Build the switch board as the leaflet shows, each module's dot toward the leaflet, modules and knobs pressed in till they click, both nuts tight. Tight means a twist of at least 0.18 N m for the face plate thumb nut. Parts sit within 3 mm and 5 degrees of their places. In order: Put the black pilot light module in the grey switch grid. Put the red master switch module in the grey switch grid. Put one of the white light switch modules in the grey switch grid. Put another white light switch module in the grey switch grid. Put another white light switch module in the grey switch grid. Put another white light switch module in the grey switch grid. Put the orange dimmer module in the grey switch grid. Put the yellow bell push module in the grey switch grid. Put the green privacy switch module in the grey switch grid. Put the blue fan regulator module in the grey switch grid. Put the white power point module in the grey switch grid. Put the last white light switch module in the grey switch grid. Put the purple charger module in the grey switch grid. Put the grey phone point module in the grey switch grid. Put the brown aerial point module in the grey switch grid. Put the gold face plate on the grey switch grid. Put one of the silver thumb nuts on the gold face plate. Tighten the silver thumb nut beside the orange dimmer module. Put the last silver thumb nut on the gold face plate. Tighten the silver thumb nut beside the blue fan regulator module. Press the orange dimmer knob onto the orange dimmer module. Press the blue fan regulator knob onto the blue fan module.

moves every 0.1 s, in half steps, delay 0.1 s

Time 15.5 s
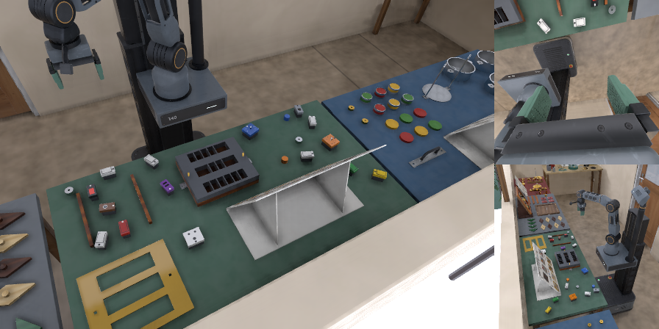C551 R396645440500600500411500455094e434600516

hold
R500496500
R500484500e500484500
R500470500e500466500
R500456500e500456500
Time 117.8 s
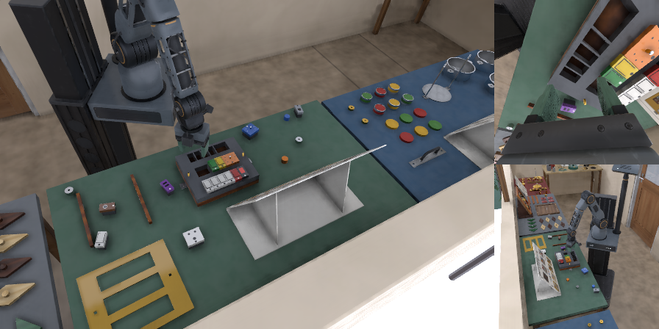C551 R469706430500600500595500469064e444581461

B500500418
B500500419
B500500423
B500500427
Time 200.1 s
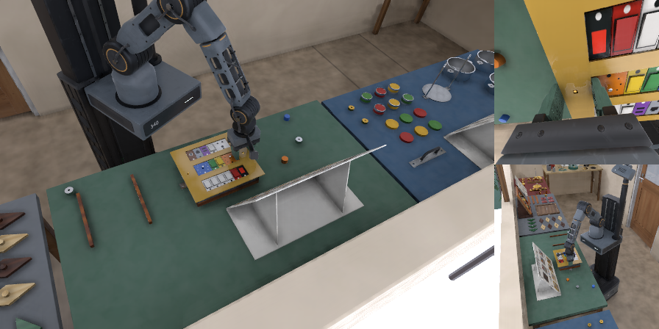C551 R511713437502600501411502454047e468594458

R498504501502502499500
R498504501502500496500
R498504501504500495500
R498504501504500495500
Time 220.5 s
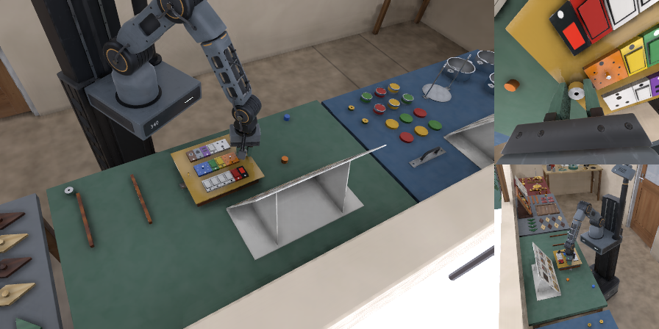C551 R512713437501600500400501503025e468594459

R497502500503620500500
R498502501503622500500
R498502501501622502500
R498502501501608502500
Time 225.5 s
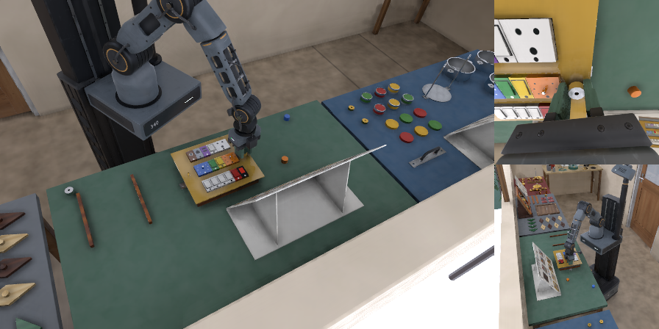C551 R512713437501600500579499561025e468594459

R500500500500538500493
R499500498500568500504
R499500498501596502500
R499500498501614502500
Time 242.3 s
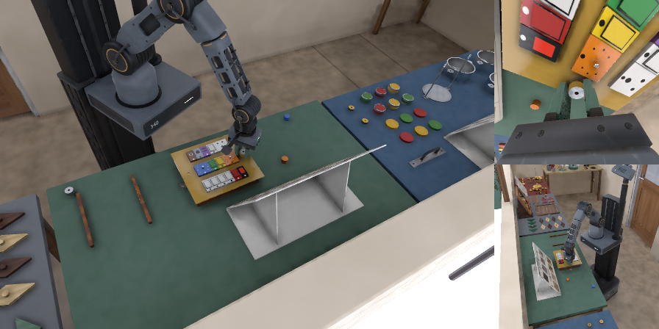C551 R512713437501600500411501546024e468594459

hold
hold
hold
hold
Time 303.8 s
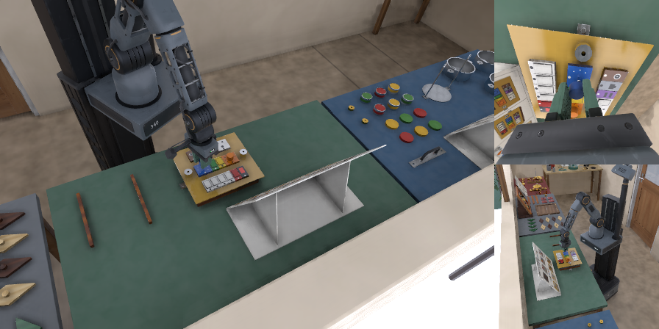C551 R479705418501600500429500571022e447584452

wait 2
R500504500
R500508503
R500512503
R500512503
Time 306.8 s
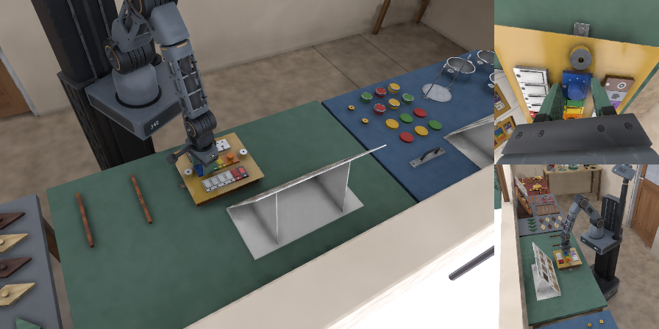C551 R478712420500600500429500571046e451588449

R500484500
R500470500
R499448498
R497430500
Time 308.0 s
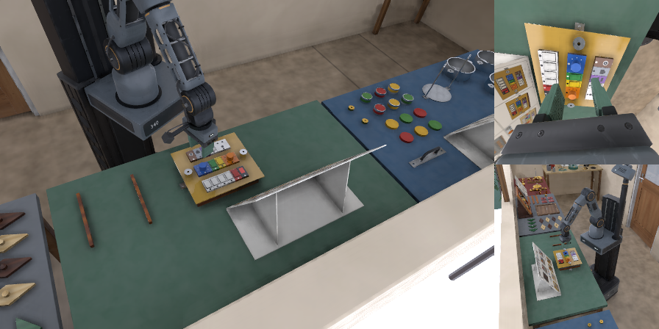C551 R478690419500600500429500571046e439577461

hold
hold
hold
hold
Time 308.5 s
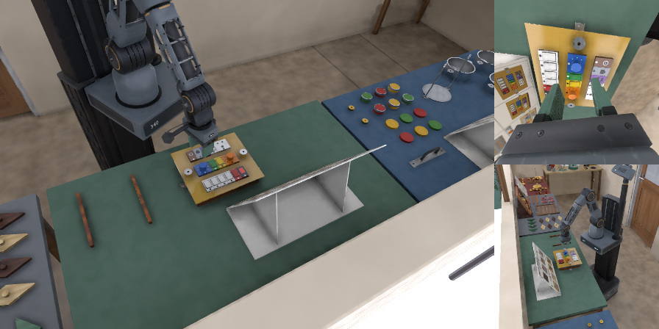C551 R478690419500600500429500571046e439577461

done
